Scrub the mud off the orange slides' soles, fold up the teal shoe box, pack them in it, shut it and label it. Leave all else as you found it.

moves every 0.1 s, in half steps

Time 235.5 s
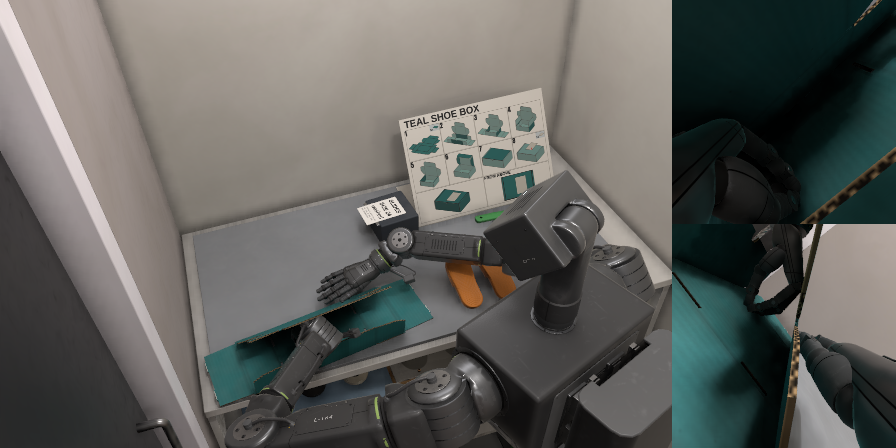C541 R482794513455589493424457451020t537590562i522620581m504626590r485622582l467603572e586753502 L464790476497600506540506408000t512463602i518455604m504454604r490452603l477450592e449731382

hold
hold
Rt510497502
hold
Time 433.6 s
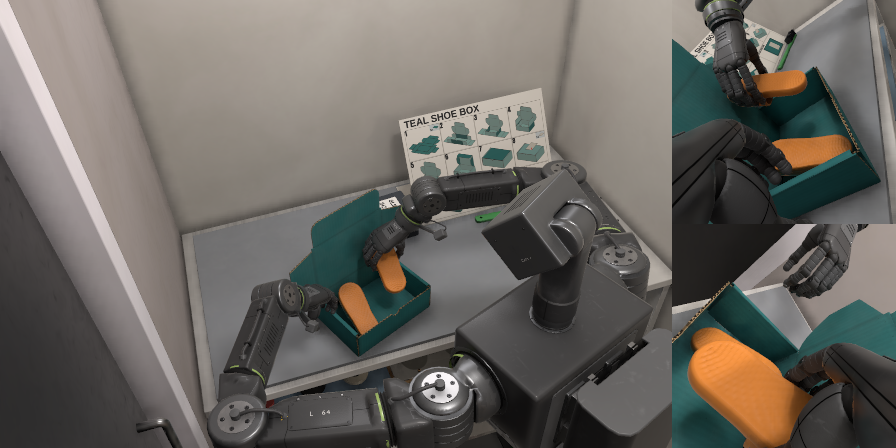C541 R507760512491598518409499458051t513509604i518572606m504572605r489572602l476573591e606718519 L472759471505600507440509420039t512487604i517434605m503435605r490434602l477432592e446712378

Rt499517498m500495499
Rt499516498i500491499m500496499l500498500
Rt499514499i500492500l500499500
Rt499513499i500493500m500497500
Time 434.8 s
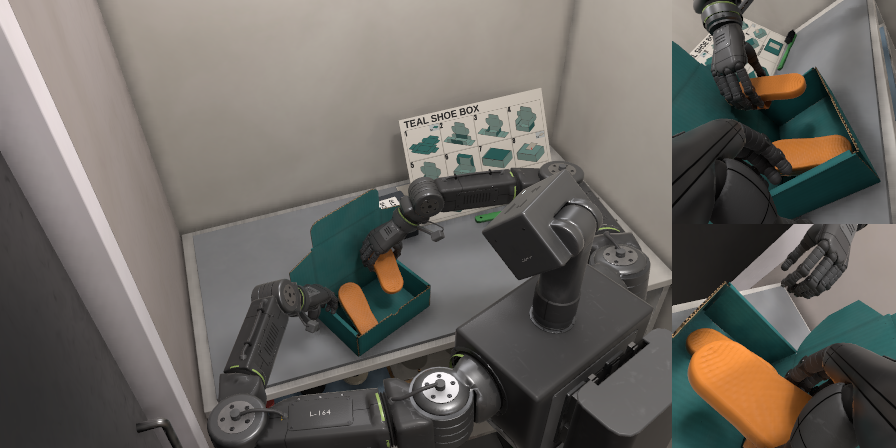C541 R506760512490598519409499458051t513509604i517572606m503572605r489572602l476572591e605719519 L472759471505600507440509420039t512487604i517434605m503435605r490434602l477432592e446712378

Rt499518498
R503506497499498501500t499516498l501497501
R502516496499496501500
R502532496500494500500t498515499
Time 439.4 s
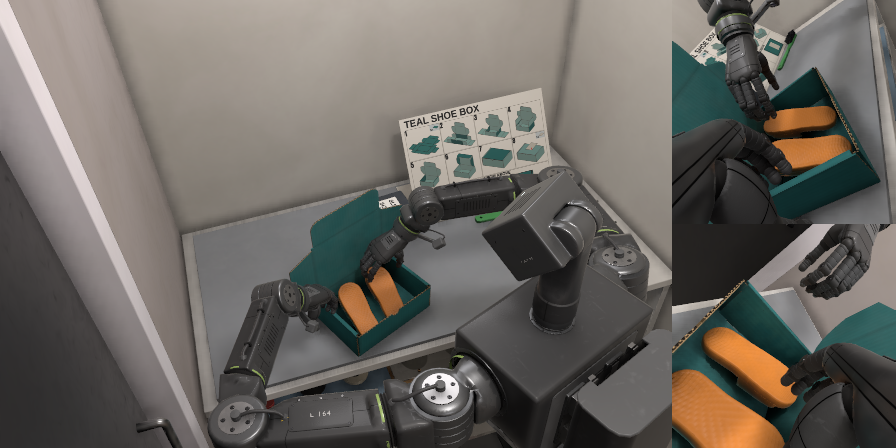C541 R507766510489598517412498453070t513498605i518581606m504581605r489581602l477580590e606722518 L472759471505600507440509420039t512487604i517434605m503435605r490434602l477432592e446713378

hold
R503486494497506503500t500503500i500498500m500497500r500498500l500496502
R506472489494512508500t500508500i500493500m500491500r500492500l500494502
R508456485490522512500t500512500i500489500m500488500r500489500
R509444481487528515500t499506500i500490500m500495500r500490500l500495500
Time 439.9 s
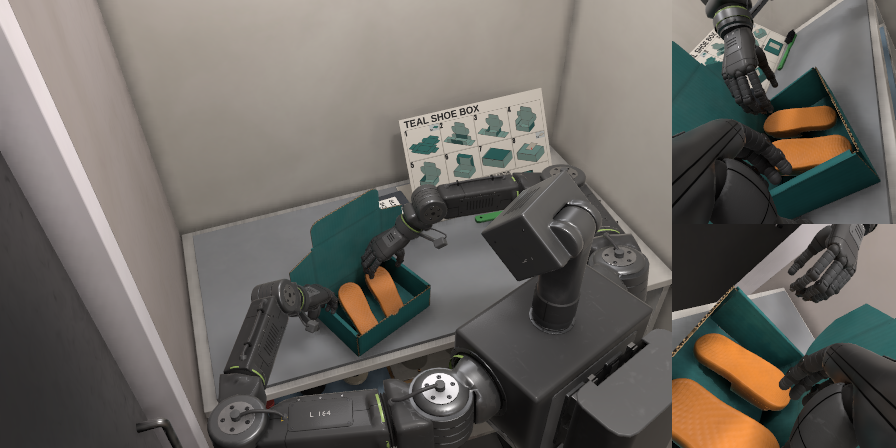C541 R507762509487598516409494459055t513505605i518574606m504573605r489574602l477574592e608721519 L472759471505600507440509420039t512487604i517434605m503435605r490434602l477432592e446713378

R508438482484532518500t499504500i500496500m500495500r500495500l500496500
R506436483484532518500t499500500i500501500m500499500r500498500
R503436489482534519500t501509500i500497500m500497500
R502436493482534519500t500501500i500498500
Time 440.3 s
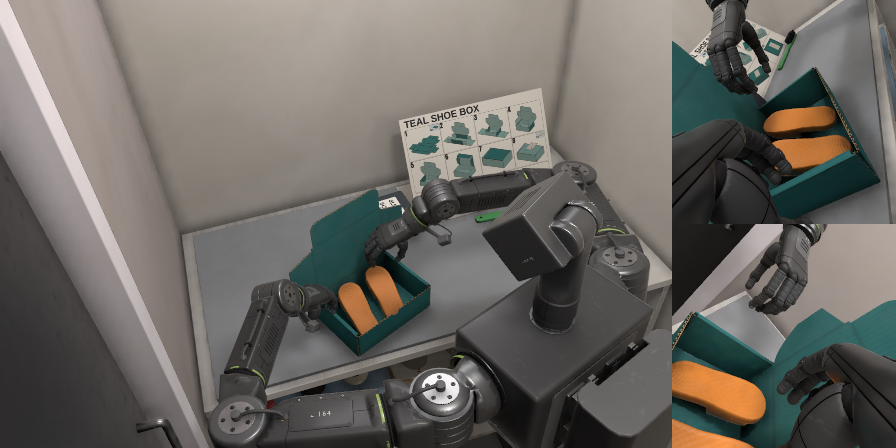C541 R508752506480597510404482477047t512510605i518570606m504569605r489569602l477570592e612719519 L472759471505600507440509420039t512487604i517434605m503435605r490434602l477432592e446713378

R500434497482534519500t501506500i500496500m500497500e517486501
R500434497482536519500t500498500i500500499m500499500 Le500494503
R497432497481536520500
R496434498481538520500i500501500m500501500
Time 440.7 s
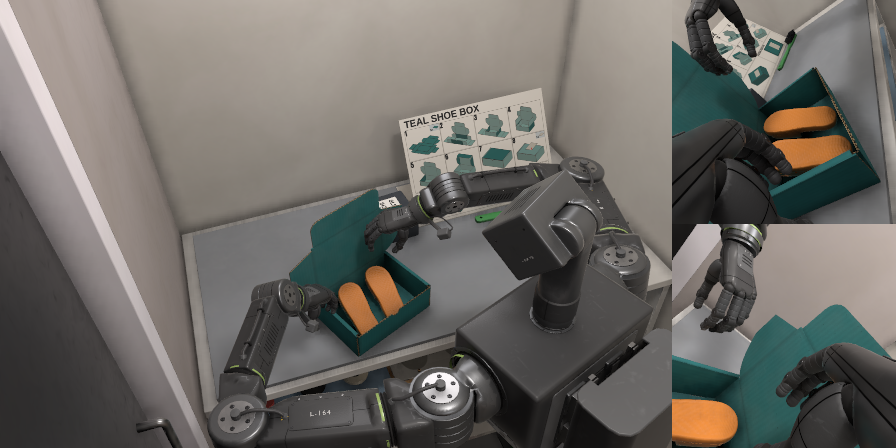C541 R507741506470595505404470500042t513512605i518567605m504567605r489569602l477570592e615716519 L472759471505600507440509420039t512487604i517434605m503435605r490434602l477432592e446712378

R493436498481538520500
R492436500481538520500
R489438497481538520500
R489440497484536521500
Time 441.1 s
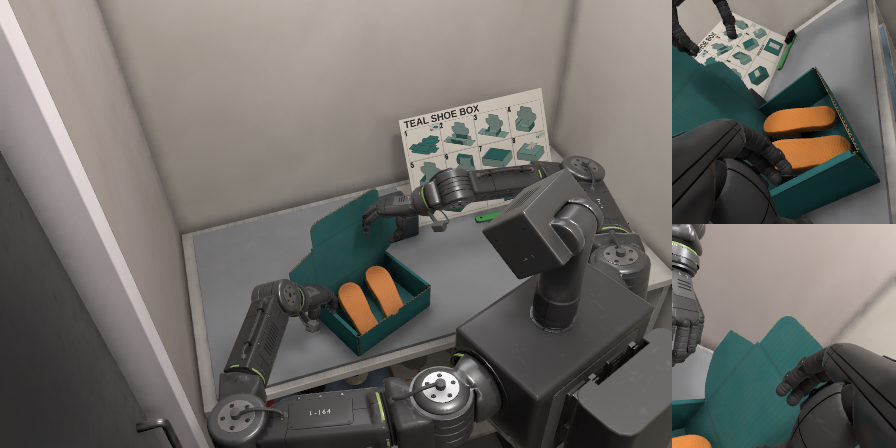C541 R505730506460592502411461524044t513511605i518568605m504568605r489569602l477570592e614716519 L472759471505600507440509420039t512487604i517434605m503435605r490434602l477432592e446712378

R486440497484536521500
R483440499484536521500
R476440506482534519500
R470442512484534518500
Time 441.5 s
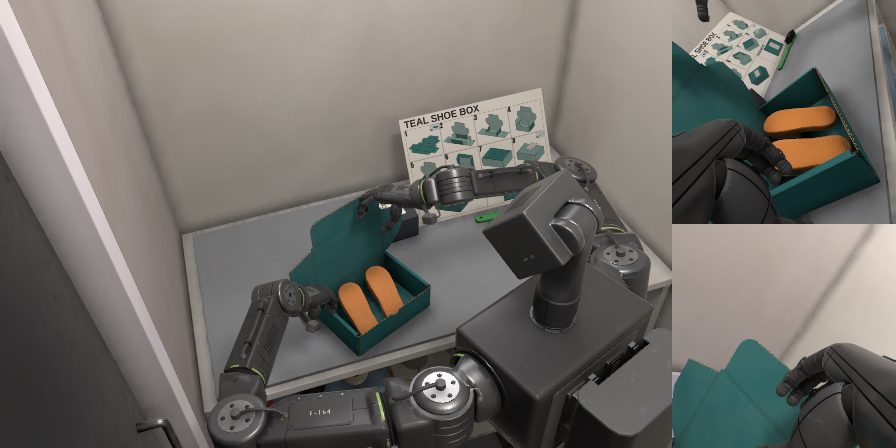C541 R502721506451587502423455545044t513511605i518568605m504568605r489569602l477570592e609716519 L472759471505600507440509420039t512487604i517434605m503435605r490434602l477432592e446712378

R465452518485532516500
R464464523487530515500
R459478530488526514500
R458490534490522512500e458504495
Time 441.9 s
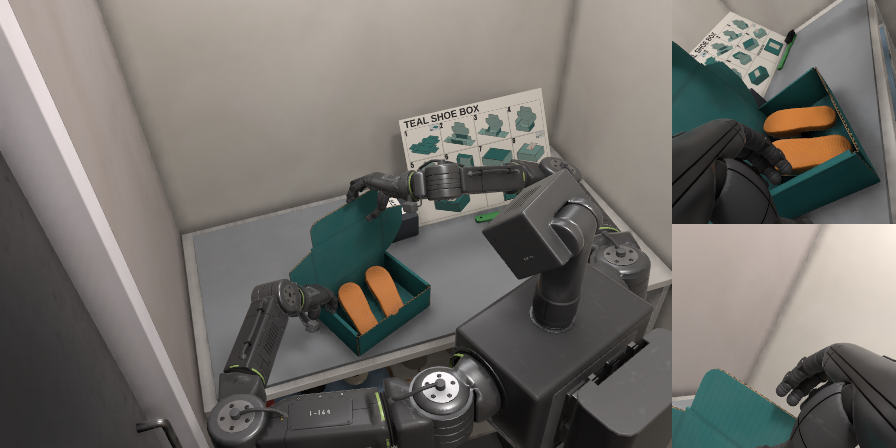C541 R495714510444583504436454562044t513511605i518568605m504568605r489569602l477570592e601716519 L472759471505600507440509420039t512487604i517434605m503435605r490434602l477432592e446712378

R459500532491518511500
R465506530494514508500
R476512522497510506500
R490522512
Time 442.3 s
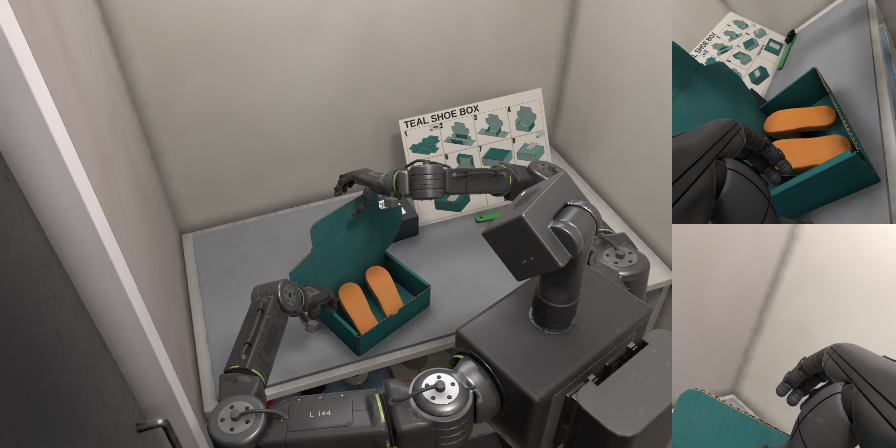C541 R488714515441580505444454569044t513511605i518568605m504568605r489569602l477570592e596717518 L472759471505600507440509420039t512487604i517434605m503435605r490434602l477432592e446713378

R497530506
R500538503
R501536501
R501532501
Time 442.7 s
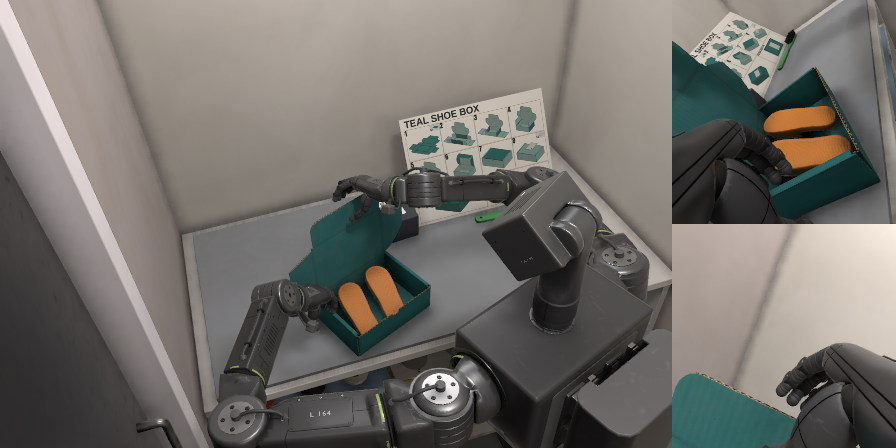C541 R487720516440580506445454570044t513511605i518568605m504568605r489569602l477570592e596721517 L472759471505600507440509420039t512487604i517434605m503435605r490434602l477432592e446713378

R503520500
R503510500
hold
hold
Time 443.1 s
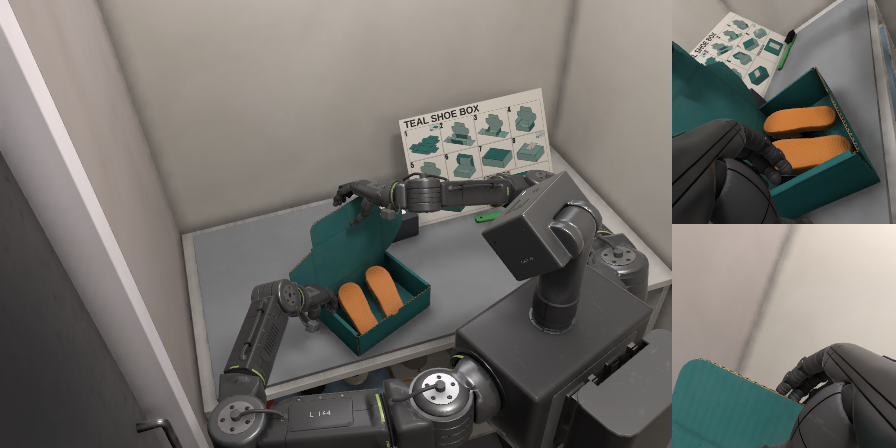C541 R487723516440580506445454570044t513511605i518568605m504568605r489569602l477570592e596722517 L472759471505600507440509420039t512487604i517434605m503435605r490434602l477432592e446713378

hold
Rt500503500i500497500m500497500r500497500l500498500
Rt500505500i500495500m500495500r500495500l500496500
Rt500505500i500495500m500495500r500495500l500496500
Rt500505500i500495500m500495500r500494500l500496500
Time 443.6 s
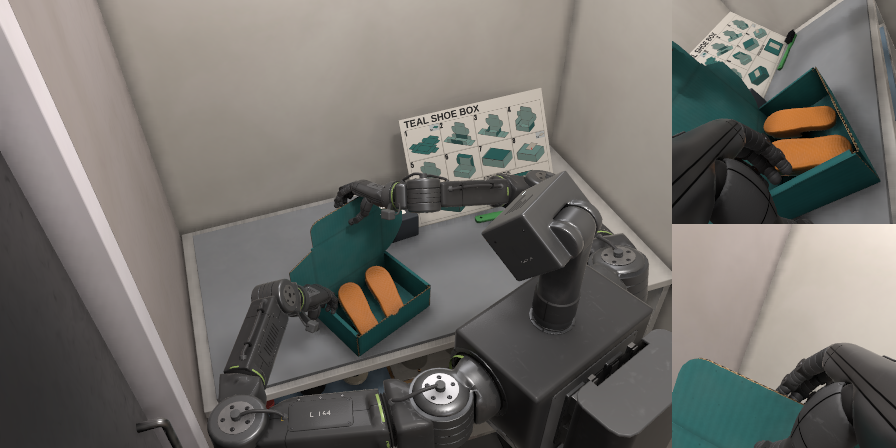C541 R487723516440580506445454570035t513515605i518563605m504563605r489564602l477566592e596723517 L472759471505600507440509420039t512487604i517434605m503435605r490434602l477432592e446713378

Rt500504500i500495500m500495500r500494500l500496500
Rt500505500i500495500m500495500r500494500l500496500
Rt500505500i500495500m500495500r500494500l500496500
Rt500505500i500495500m500495500r500494500l500495500
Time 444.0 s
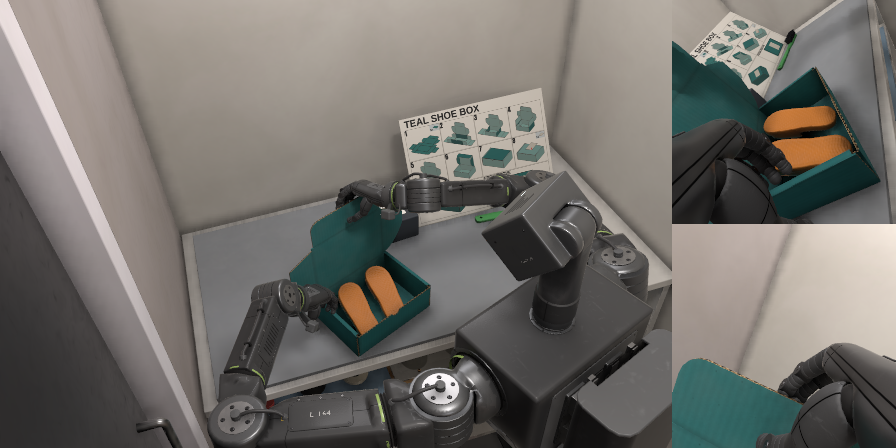C541 R487723516440580506445454570023t513521605i518556605m504556605r489556603l477561592e596723517 L472759471505600507440509420039t512487604i517434605m503435605r490434602l477432592e446713378

Rt500505500i500495500m500495500r500494500l500495500
Rt500505500i500495500m500495500r500494500l500495500
Rt500505500i500494500m500495500r500494500l500495500
Rt500506500i500494500m500495500r500494500l500495500
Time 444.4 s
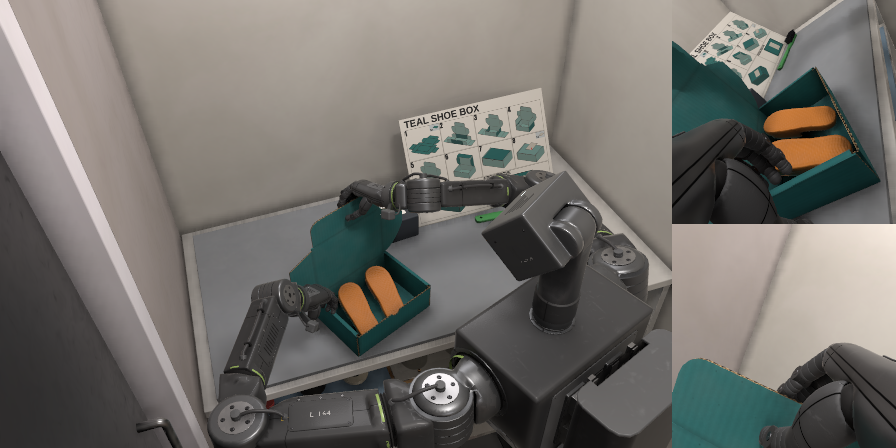C541 R487723516440580506445454570011t513527605i518550606m504550605r489548603l477554592e596723517 L472759471505600507440509420039t512487604i517434605m503435605r490434602l477432592e446713378

Rt500506500i500494500m500495500r500494500l500495500
Rt500506500i500494500m500495500r500495499l500495500
Rt500506500i500494500m500495500l500495500
Rt500507497i500495498m500499499r500496500l500493500
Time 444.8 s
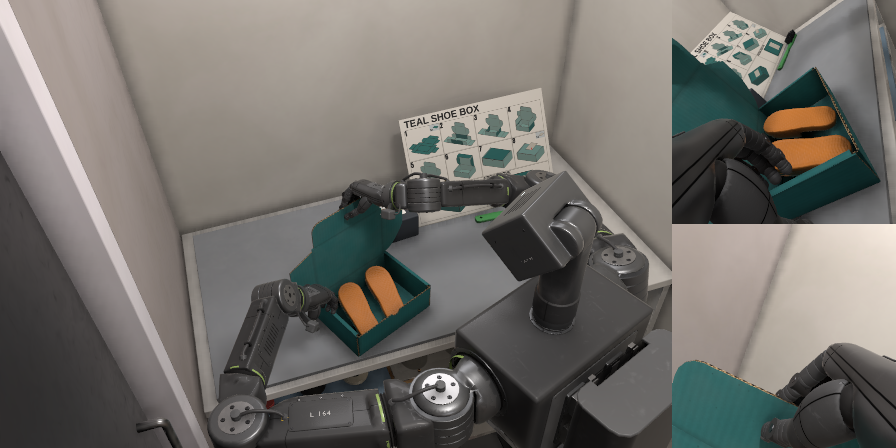C541 R487723516440580506445454570003t513530606i518547607m504544605r489543602l477548592e596722517 L472759471505600507440509420039t512487604i517434605m503435605r490434602l477432592e446713378

Rt502521490i499487494m500497497l500493500
Rt504534481i498482491m500494496
Rt505538478i498482490m500493496
Ri498482490m500494497r502494497l500498500
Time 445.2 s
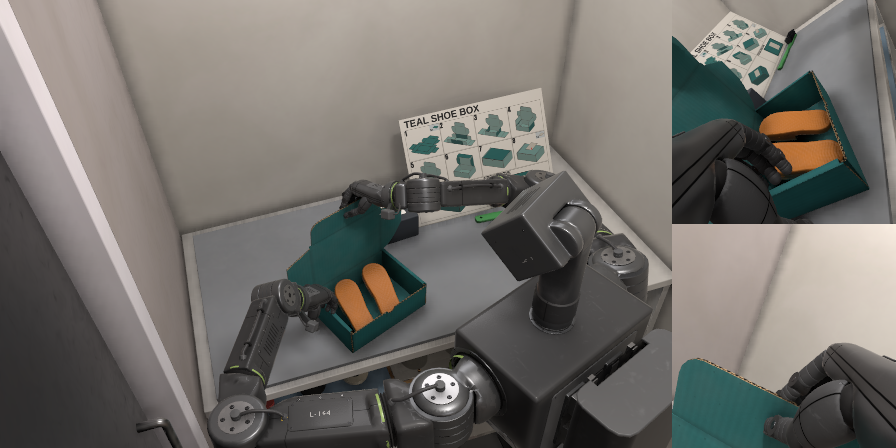C541 R487723516441580506445454570000t513534604i518544606m503543604r489541603l477542592e596722517 L472759472505600507440509420039t512487604i517434605m503435605r490434602l477432592e446713378

Rt504533480m501493496r502493496
Rt504532481i498480489m501492496l501497499
Rr501495497
hold
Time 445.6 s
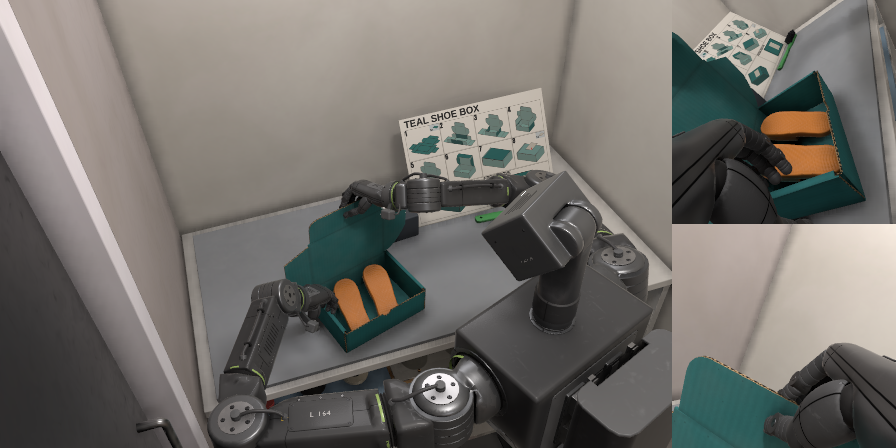C541 R487723516440580506445454570000t514534604i517545606m503542603r490539602l477540591e596722517 L472759471505600507440509420039t512487604i517434605m503435605r490434602l477432592e446713378

hold
R506498495503500503500
R510500491505500506500
R513500488507500507500
R513502485510500507500
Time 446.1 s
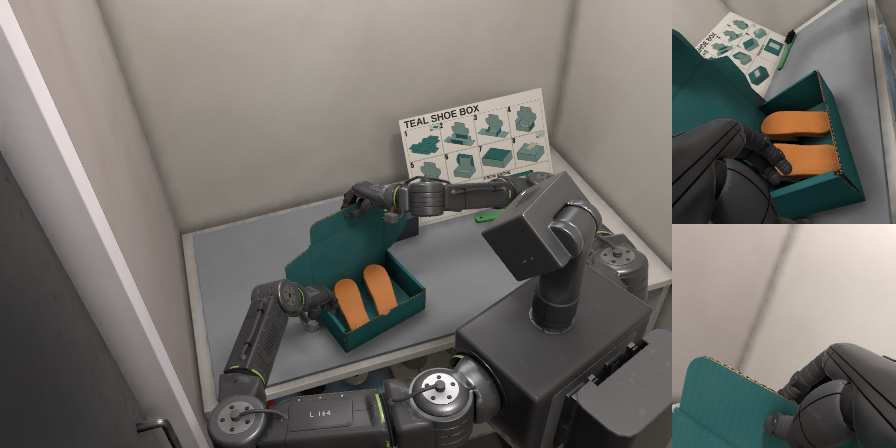C541 R488723515438578508446451568000t514534604i517545606m503542603r490539602l477540591e597724517 L472759471505600507440509420039t512487604i517434605m503435605r490434602l477432592e446713378

R515504484511500509500i498479489r500497498
R516508479512500510500e514514498
R518510478514500512500
R518512478515500513500
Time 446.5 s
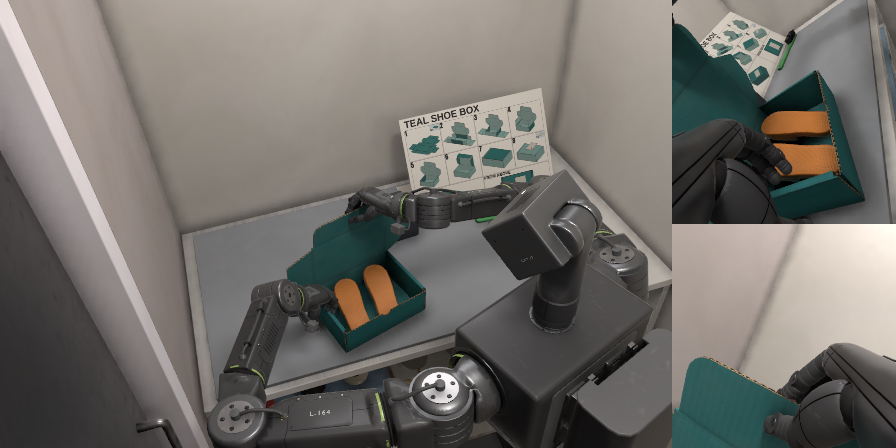C541 R490724512434574514449443564000t514535604i518545606m503542603r489539601l477539591e600726517 L472759471505600507440509420039t512487604i517434605m503435605r490434602l477432592e446712378

R518514478517500512500
R518514481517500512500
R515512486t502531482m501492496r501497499
hold
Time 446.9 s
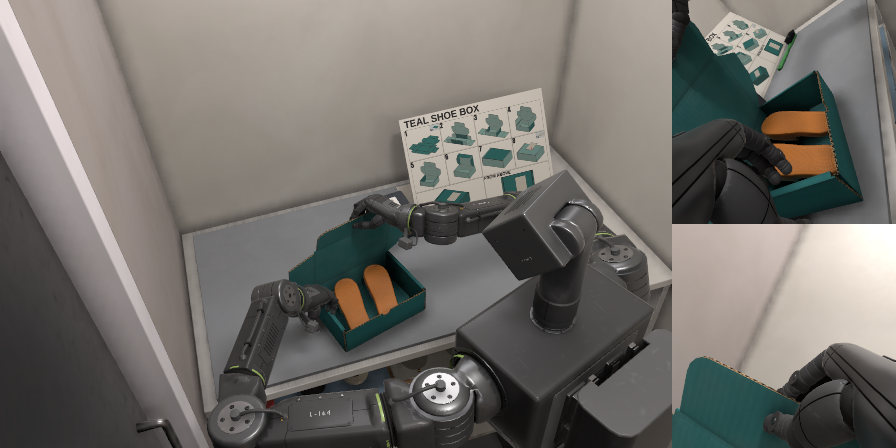C541 R492725509430568519453435559000t515535604i518546606m504543604r489539602l477539591e602730516 L472759471505600507440509420039t512487604i517434605m503435605r490434602l477432592e446712378

R504506499
Ri497477488m499491494
hold
hold
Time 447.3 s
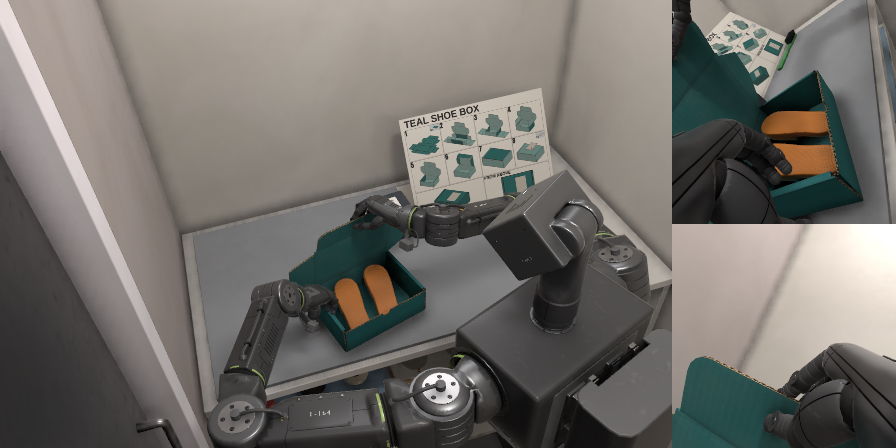C541 R493726509430568520453434559000t515535604i518546606m501542603r489540602l477539591e602731516 L472759471505600507440509420039t512487604i517434605m503435605r490434602l477432592e446712378

L505502512496510504500t500496500i500504500m500504500r500504500l500504500
Rt500530483m503491495l501500500 L509506524494518508500t501490499m500502500
L515512537490528512500t500498500i500501500r500501500l500501500
L519516545487534515500t500496499i500502500m500501500r500501500l500501500
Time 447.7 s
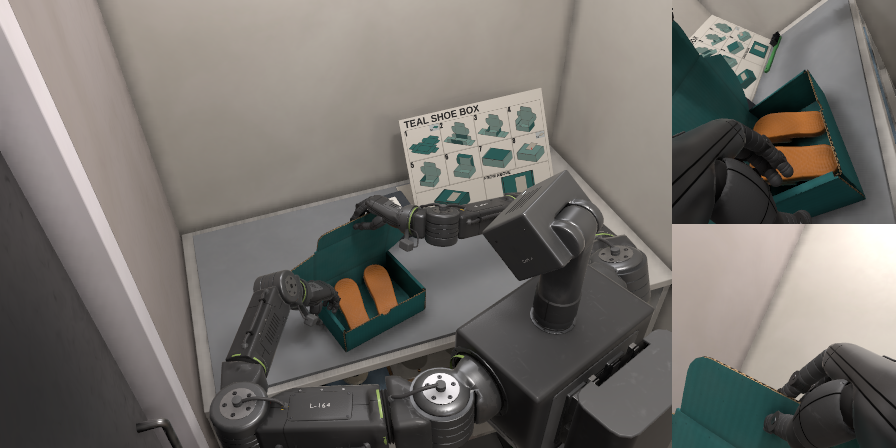C541 R493726509430568520453434559000t515535604i518546606m501542603r489540602l478540591e602731516 L473761475501600503432503427031t513481604i517437605m503437605r490437602l477435592e446712384

L521520546485536516500t501487497i500508499m500505499
Rm503490494 L519522545487536518500t500499500i500501500m501500500
L517526536489530515500t501493499i500504500m500502500
L513530529491526514500t499509502i500497501m500499501e514500566
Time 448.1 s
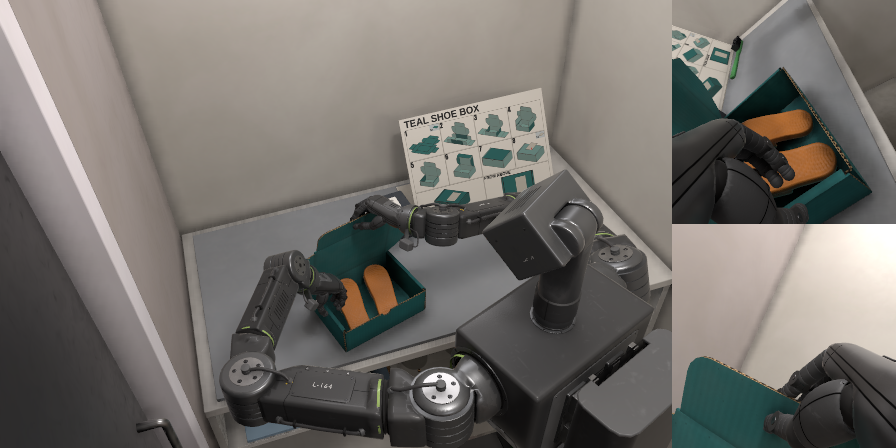C541 R493726509429568519453434559000t515535604i518546606m502542603r489540602l478540591e602731516 L475765482492600496419491442021t513474603i517442605m503439605r490438602l477436592e448713398

L509534522493520510500
L506536516494514508500
Rt499529483l499499500 L504542510497508506500t500503500
L503546503
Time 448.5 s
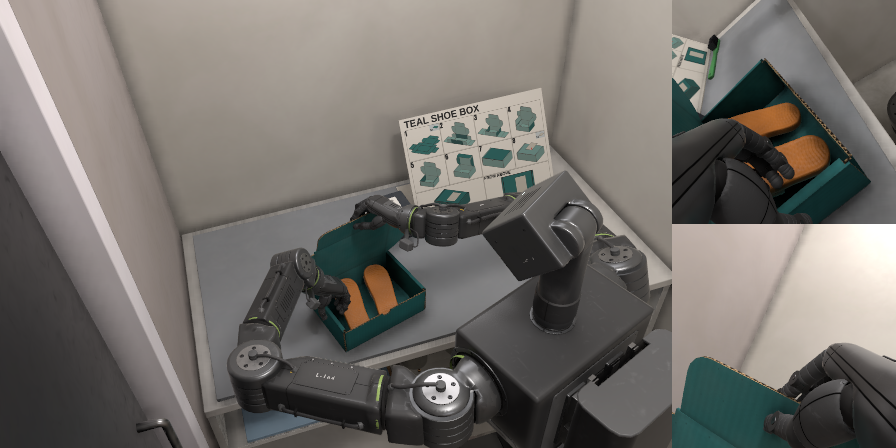C541 R493726509429568520453434559000t514535604i518546606m502543603r489540602l477540592e602731516 L476771484488599493415486449031t512482604i517439605m503439605r490438602l477436592e450714405

L503546500
L503540500
L503528500
L503514500500500500500
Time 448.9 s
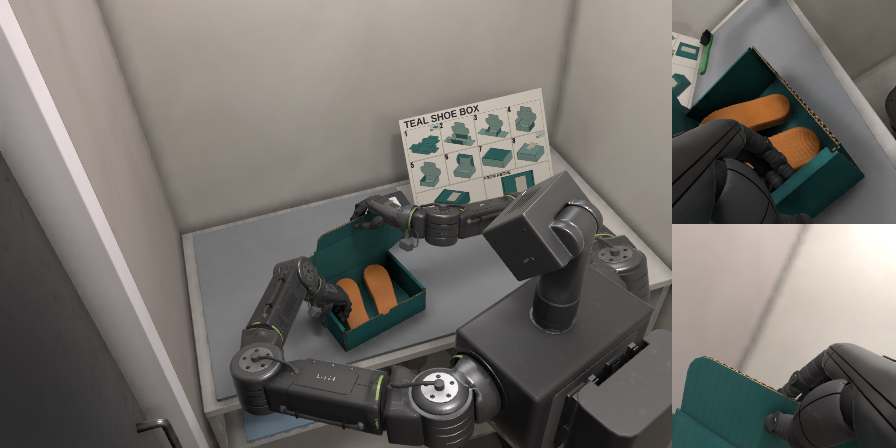C541 R493726509429568520453434559000t514535604i518546606m502543603r489540602l477539592e602731516 L476778484487599493415486450031t512483604i517439605m503439605r490438602l477436592e450717406

Rt498529483m502489493l501500499
L501500499
hold
hold
L500506500t500495500i500505500m500505500r500504500l500505500
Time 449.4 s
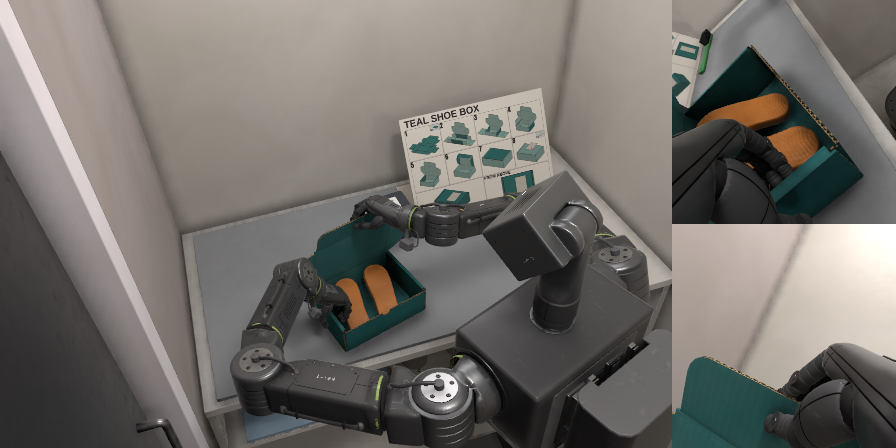C541 R493726509429568519453434559000t514535604i518546606m504543603r489540602l477540591e602731516 L476778484488599493415486450031t512482604i517440605m503439605r490438602l477437592e450718406

L500514500
L500520500i500506500m500505500r500504500l500505500
L501522499t500496500i500506500m500505500r500504500l500505500
Rt497528484i497476487r501497499l501499500 L501522499t500496500i500506500m500505500r500504500l500505500
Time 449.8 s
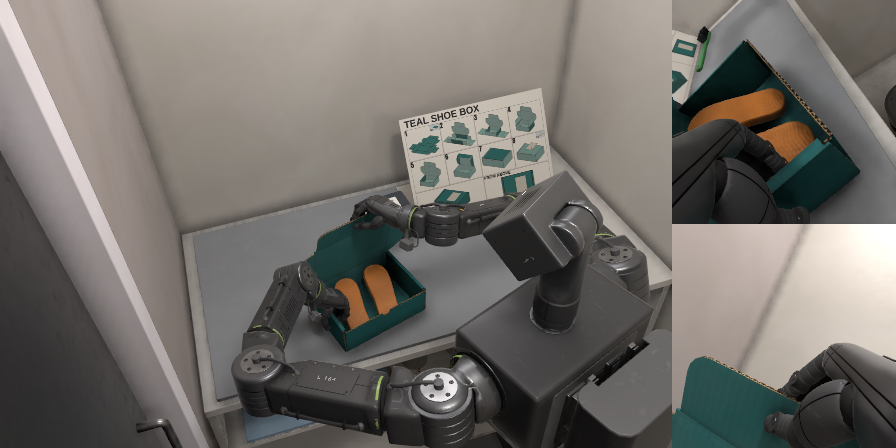C541 R493726509429568519453434559000t514535604i518546606m504543603r489540602l478540591e602731516 L475781484488599493415486449017t512477604i517447606m503446605r490444602l476444592e450719406

L503520500i500506500m500505500r500504500l501506500
L503520500t500496500i500506500m500505500r500504500l501506500
L503518500t500496500i500501500m500505500r500504500l500506500
L501516499t500496500m500506500r500504500l500506500
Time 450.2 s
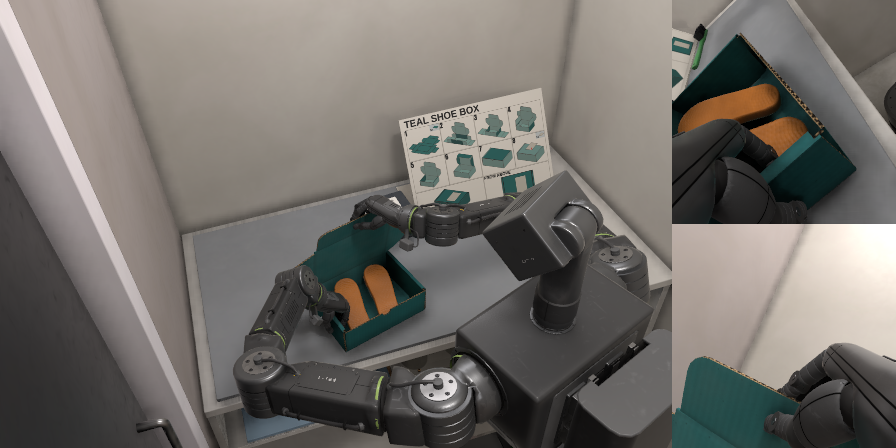C541 R493726509429568519453434559000t514535604i518546606m504543603r490540602l478539591e602731516 L476785484488599493415486450009t513472604i517451606m503451606r490449602l477451592e451721407

L501516499t500496500m500500499r500504500l500506500e503502506
L501514499t500495498i500505498m500503498r500506500l500505500
L500512500t502482493i500513496m501507497r500508500l501502499
L500508500t504470485i499518493m501510496r500504499l501503499
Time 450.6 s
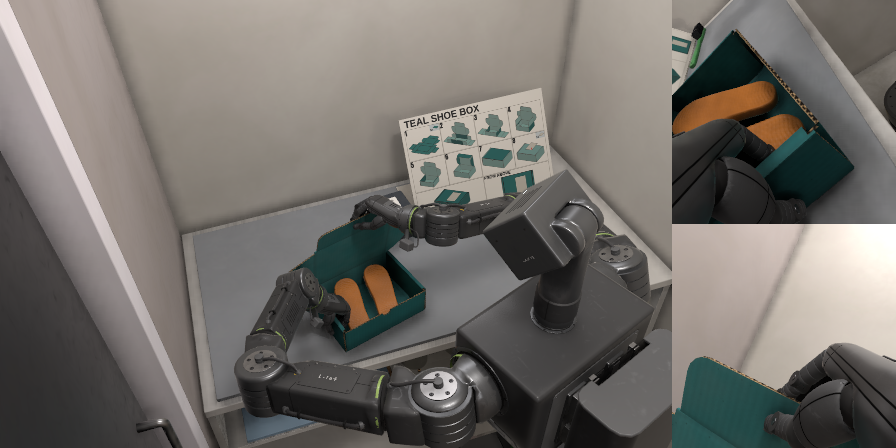C541 R493726509429568519453434559000t514535604i518546606m504543603r490540602l478539591e602731516 L476786485488599494415486450005t513471604i518454605m504453605r489454603l477455592e451721407

Lt505466481i499518491m501510495r501506498l501503499
Lr501506497l500502499
Lm500509496r501505498
Lt505466481l501502499
Li499517492
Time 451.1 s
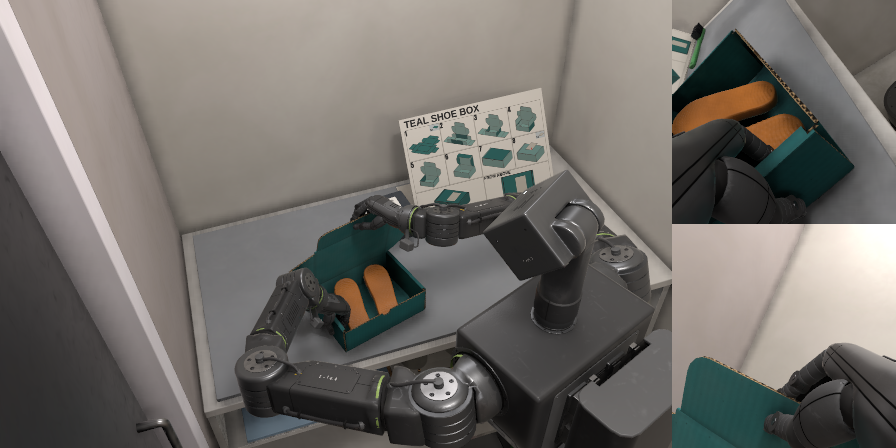C541 R493726509429568519453434559000t514535604i518546606m504543603r490540602l478539591e602731516 L476786485488599494415486450004t513470604i517454605m504454605r490454602l477456591e451721407

R501504501503502503500
R503504500508504509500t496528485 L499508499
R503504497516506515500 L500510497
R503506494523506519500 L500512497
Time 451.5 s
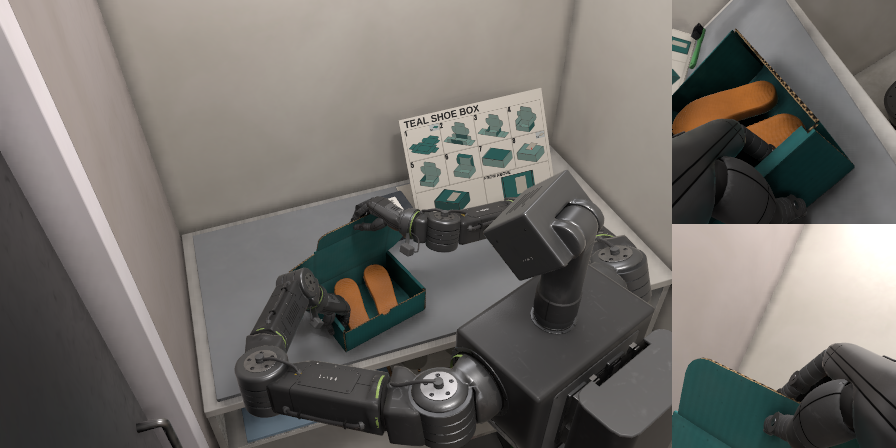C541 R493726509426563524457429556000t514535604i518545606m504542603r490539602l478539591e602733515 L476787485488599494415486450004t513470604i519454605m504454605r490454602l477456591e451721407

R503506494527506524500
R503506497530504527500e508542485
R501506499531504528500 L497512497
R501508499534502528500
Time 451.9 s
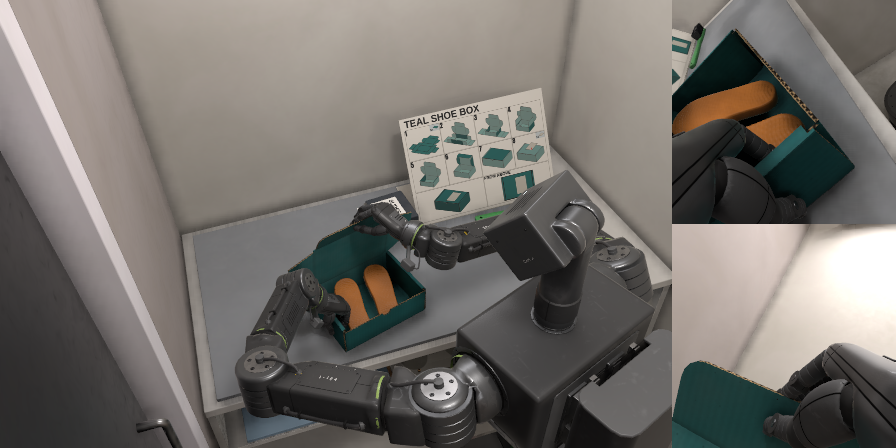C541 R493726508419547535470416544000t514534604i518545606m504542603r490539602l478540591e603740513 L476787485488599494415486450004t513470604i519454605m504454605r490454602l477456591e451722407

R501508499534502528500t496530483
R503508500533502527500 Lm500508497r500506497l502501500
R501508501532502525500e506532483
R501506501529500522500i498478488
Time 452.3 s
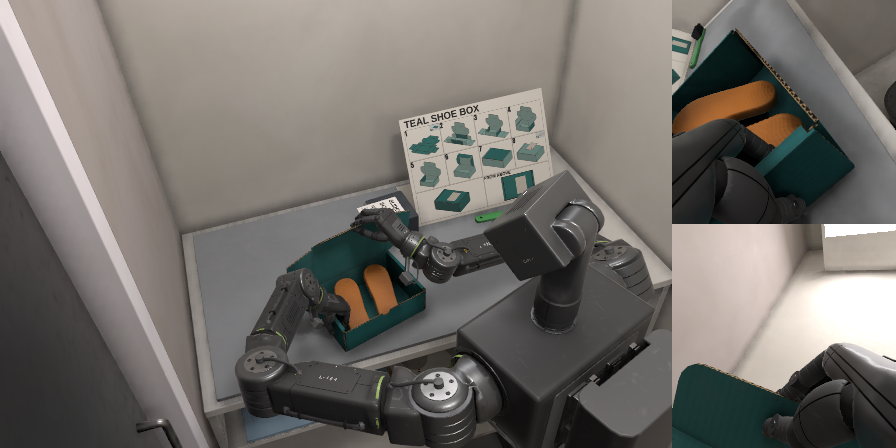C541 R493727508414529542482406528000t513533605i518544605m504541603r490539602l478540591e605746510 L476787485488599494415486450004t513470604i519454605m504454605r489454602l478455592e451722407

R500506503527500521500
R500508503523500519500
R500508506521500516500
R498508504516498515500
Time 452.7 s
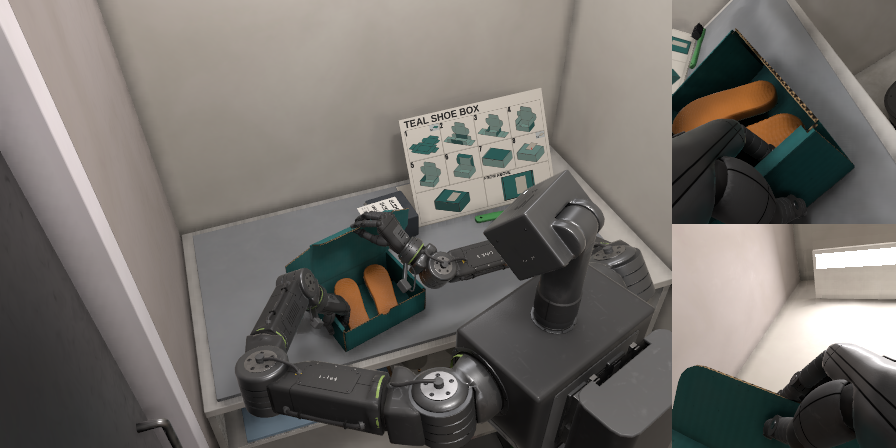C541 R492728509412516545490402515000t513533605i517544605m504541603r490539602l478540591e605749508 L476787485488599494415486450004t513470604i519454605m504454605r489454602l478455592e451722407

R500506506512498510500t498532482i499479489r500499499 Ll499502499
hold
R500500503
R501498501501500504500
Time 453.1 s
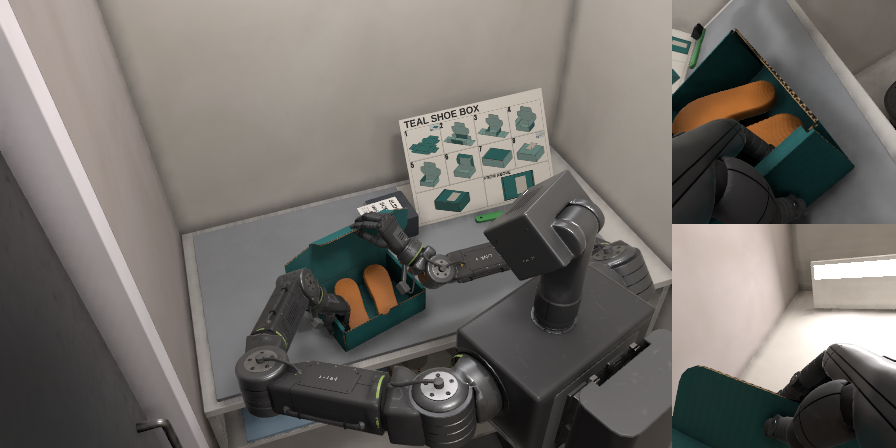C541 R492729509411512544492401511000t513533605i517544605m504542603r489539602l478540591e605750508 L476787485488599494415486450004t513470604i519454605m504454605r489454602l477455592e451722407

hold
hold
R501504499501500504500
R503512497503500506500
R503518494505500506500
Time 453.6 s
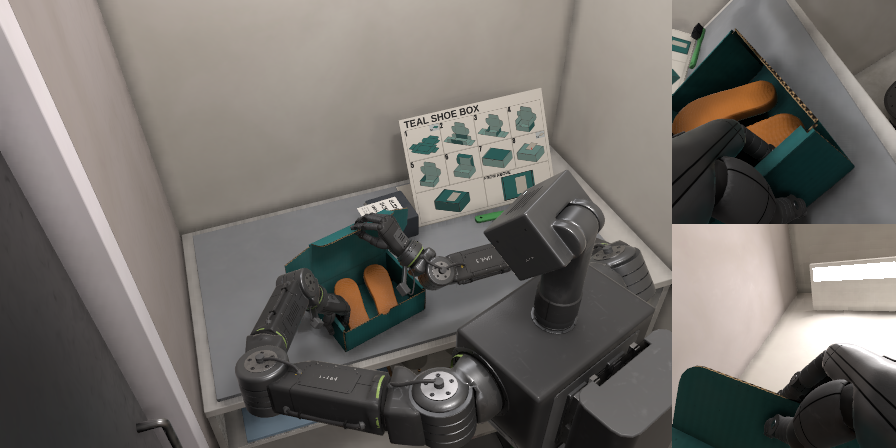C541 R493730509411511544493401510000t513533604i517544605m504542603r489540602l477540592e606751507 L476787485488599494415486450004t513470604i519454605m504454605r489454602l477455592e451722407

R503524494505500506500 Lr502507497l501502500
R501530499t499530484
R499534501504500504500
R497536503
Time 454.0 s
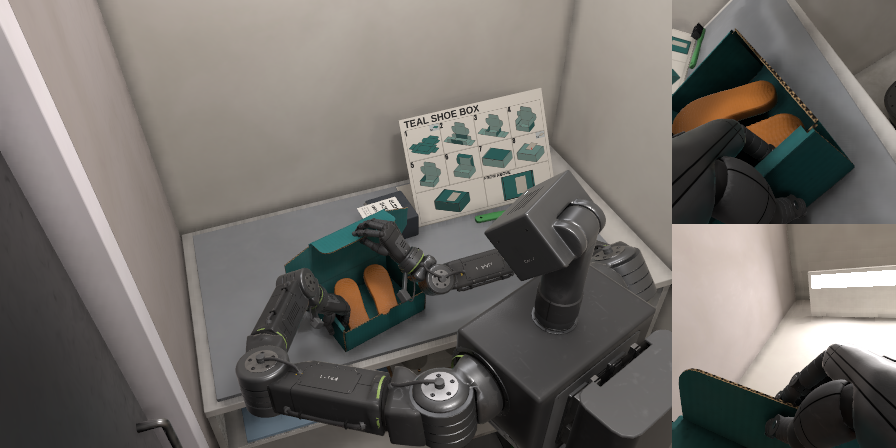C541 R493733508411507545496400507000t512533604i517543605m504543603r489542603l477542592e606753506 L476787485487599494415486450004t513470604i519454605m504454605r491454602l477456592e451722407

R498536504i499481490m501488492r501495498l501496498 Lr500506497l501503499
R498532504500500503500
R498532507t501532482i499485492m501489493r502493497
R497530508499500501500
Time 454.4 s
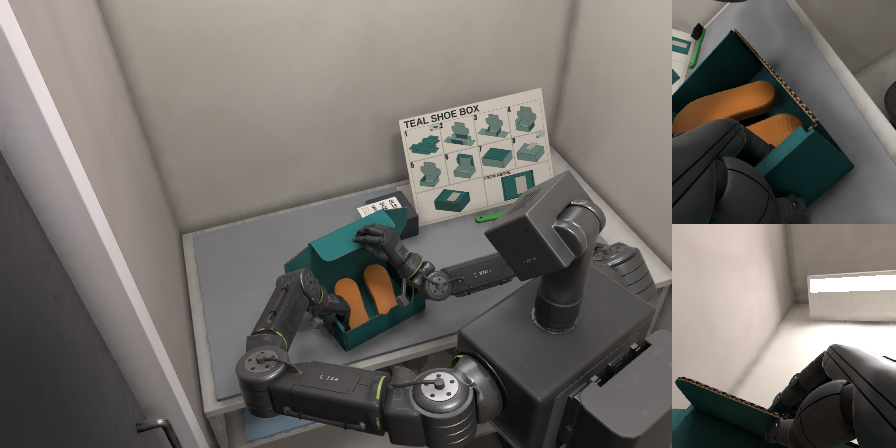C541 R493737508411504545497400504000t510531605i517540604m503543603r488544604l477543592e605754505 L476787485487599494415486450004t513470604i519454605m504454605r490454602l477456592e451722408

R495532513499500501500t503534482i499487493
R495530513
R497528511t508536479i499484491m501492497l501496499
hold
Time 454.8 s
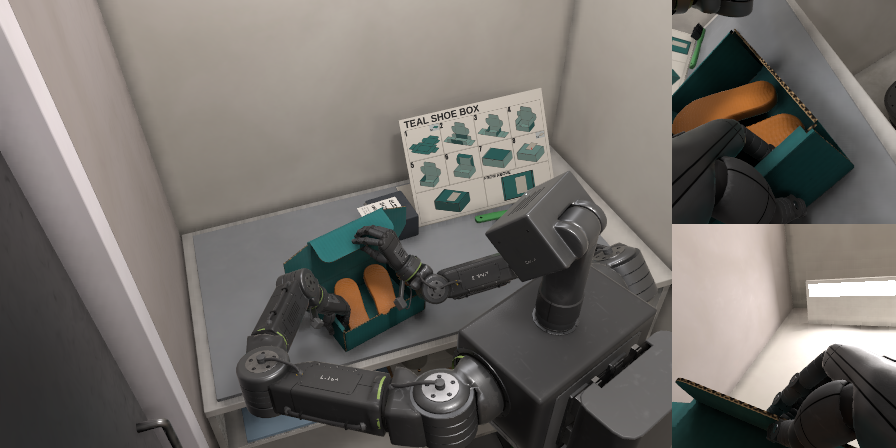C541 R492739509411502546499400502000t509532604i517541605m503545604r488547605l477545593e604755504 L476787485487599494415486450004t513470604i519454605m504454605r490454602l477456592e451722408

hold
R498518507
Lt506466481m499507498
hold
hold
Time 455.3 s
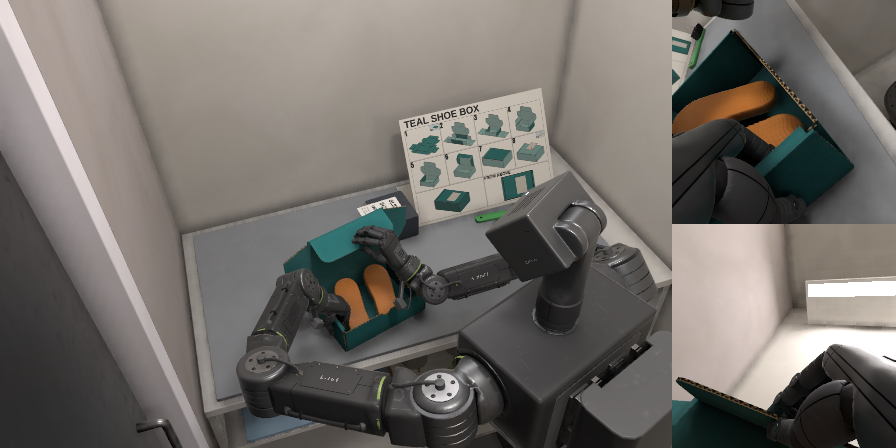C541 R492739509411501546499400501000t510533604i517542605m504546605r488548605l477546593e604755504 L476787485487599494415486450004t513470604i519454605m503454606r490454602l477456592e451722408

hold
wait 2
R500520503t504519492i500491496m500495498r501494498l500497499
R500524503t500501500i500499500m500499500r500499500l500500501
R501528501t500499500i500501500m500501500r500501500l500501500e503500500
